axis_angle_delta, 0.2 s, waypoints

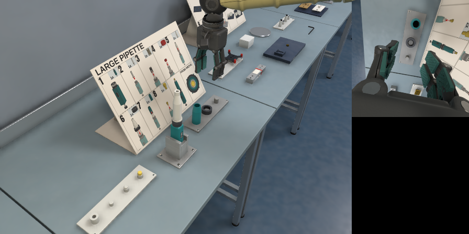R 840 -429 995, -1 0 -100, 100 -9 -1, 56. Camera 418 377 1554, 43 -63 -65, -82 -57 0

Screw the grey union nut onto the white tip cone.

position: 0.0 -0.9 -7.6; rotation: -0.28 -0.30 0.91 0.5
